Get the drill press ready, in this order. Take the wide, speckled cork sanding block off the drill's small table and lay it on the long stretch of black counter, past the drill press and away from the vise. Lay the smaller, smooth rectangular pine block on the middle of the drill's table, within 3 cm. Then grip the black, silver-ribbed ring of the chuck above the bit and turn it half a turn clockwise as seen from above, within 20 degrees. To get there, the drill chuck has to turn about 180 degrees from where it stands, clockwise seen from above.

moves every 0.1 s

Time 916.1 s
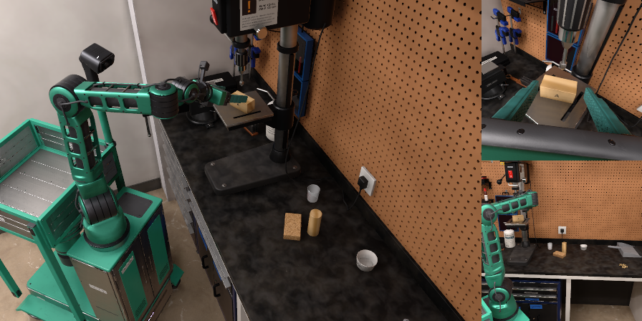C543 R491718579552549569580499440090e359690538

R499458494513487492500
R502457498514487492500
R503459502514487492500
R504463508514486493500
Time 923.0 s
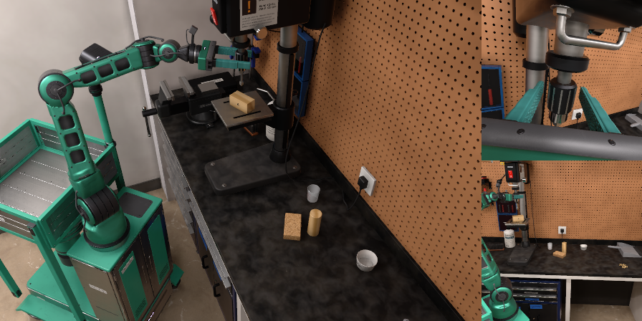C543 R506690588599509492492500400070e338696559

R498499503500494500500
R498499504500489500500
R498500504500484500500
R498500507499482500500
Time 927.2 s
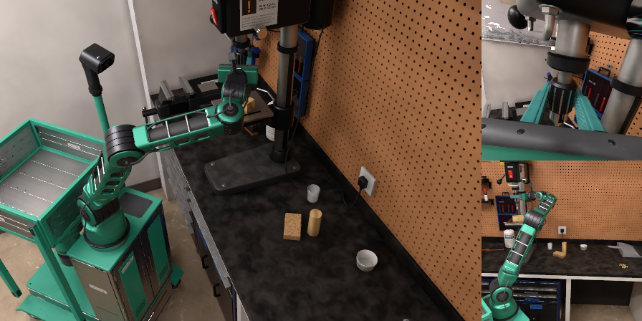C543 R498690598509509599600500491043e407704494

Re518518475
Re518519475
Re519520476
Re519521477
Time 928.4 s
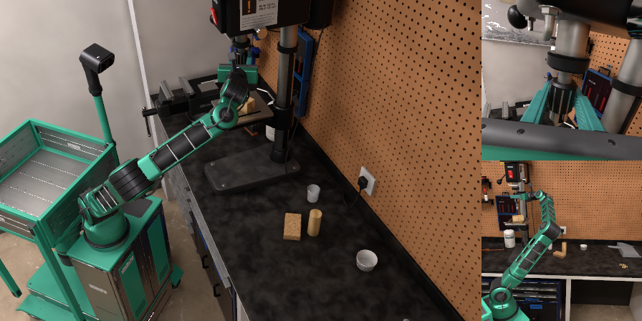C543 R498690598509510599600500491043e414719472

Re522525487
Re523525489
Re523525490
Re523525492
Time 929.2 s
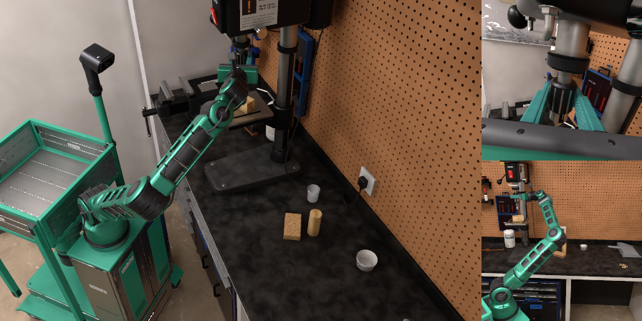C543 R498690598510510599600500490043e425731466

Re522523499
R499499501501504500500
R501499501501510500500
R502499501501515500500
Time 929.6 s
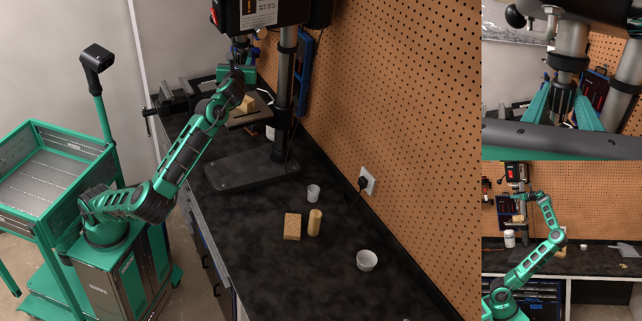C543 R498690597513509599599500487043e425733464

R503499500501517500500
R503499500500518500500
R503499499500519500500
R503499499500519500500
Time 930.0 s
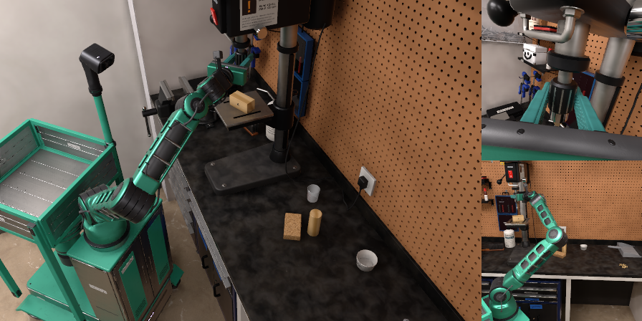C543 R500690597540509591591500460043e413726461

R503499498500519500500
R503499498500519500500
R502499498500519500500e481482510
R502499497500518500500
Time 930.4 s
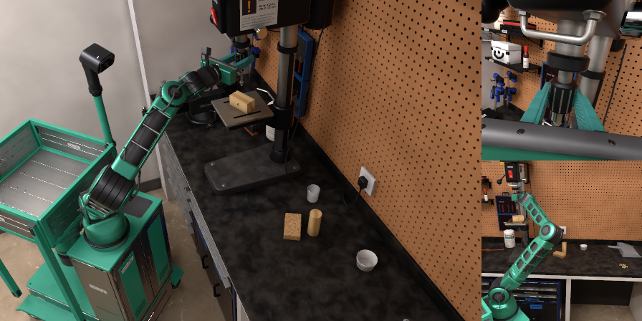C543 R502690596561508579579500439043e400716465

R502499497500518500500
R502499497499519500500
R501499497499519500500
R501500496499519501500
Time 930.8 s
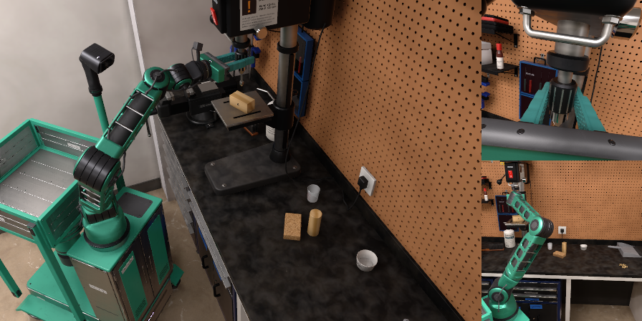C543 R504690594580508560560500420043e389705475

R501500496499519501500e489481535
R501500496499518500500e493483537
R501500496500519500500
R501500496500519500500
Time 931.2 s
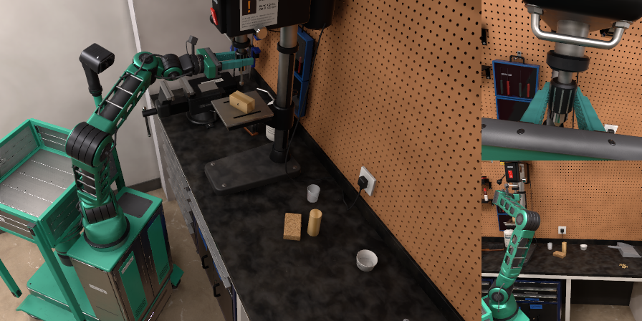C543 R505690592594508533533500406043e382697491

R500500496499519500500
R500500496499519500500
R500500495500520500500
R499500496500516500500
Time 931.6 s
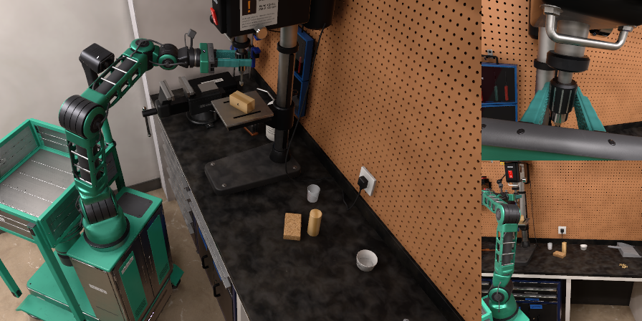C543 R505690590599509506506500400043e373690515

R499499497500514500500
R499499498500508500500
hold
R499499500500500499500
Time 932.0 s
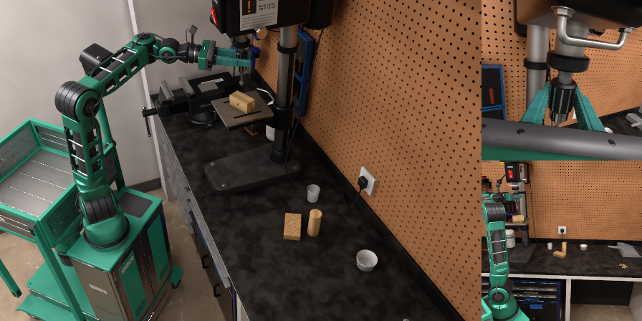C543 R505690589599509493493500400043e366689529

hold
hold
R499499500500500499525
hold
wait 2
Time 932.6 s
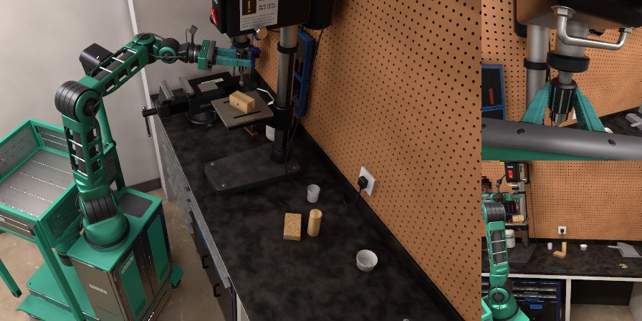C543 R505690589599509493493500400051e366689530

hold
hold
R497499501500500500522
R491499502500499501500
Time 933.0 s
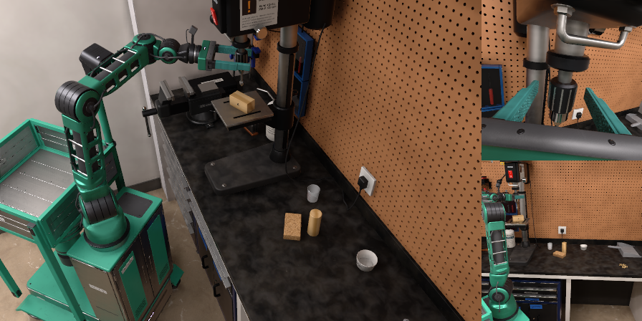C543 R505690589599509493493500400090e366689529

R483498503499498503500
R475499502499496505500
R469501505500495506500
R465507504500494508500
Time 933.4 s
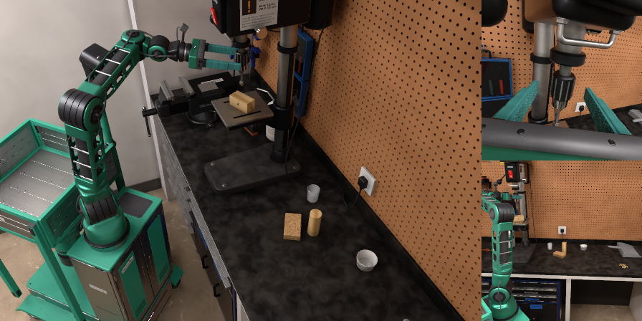C543 R497691589599515498498500400090e371690520

R463513507500493510500e515505468
R464517505500492511500e515505469
R466518505499492510500
R472515504499494508500
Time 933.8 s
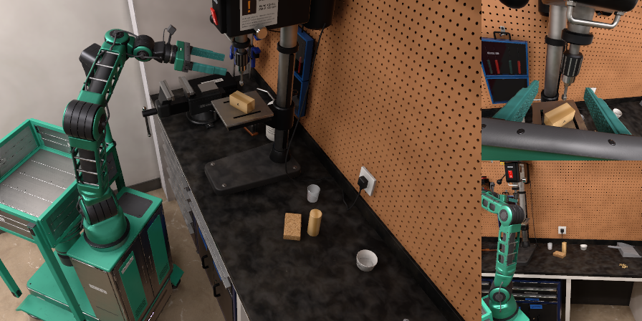C543 R483697592596528509509500400090e376691509

R480511503499496506500
R488506503499498504500
hold
hold
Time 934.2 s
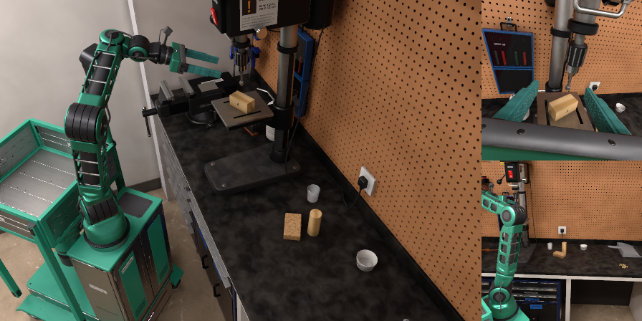C543 R477700592593534512513499401090e378692506

hold
hold
hold
R499499501
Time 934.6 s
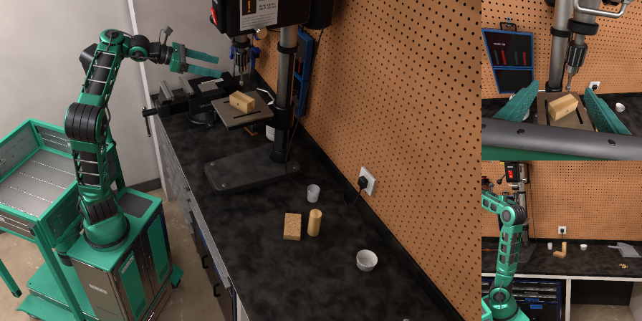C543 R477700592593534512513499401090e378692507

hold
R499499501
hold
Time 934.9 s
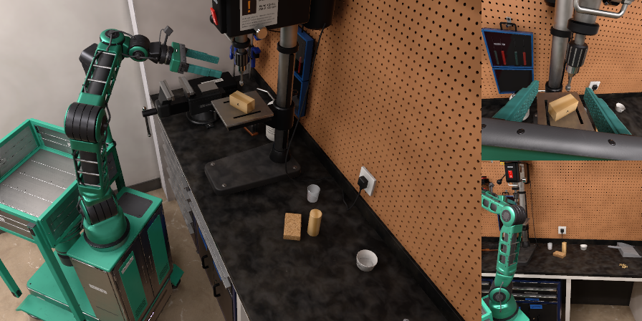C543 R478700592593534512513499401090e377692507

hold
hold
hold
hold
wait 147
done
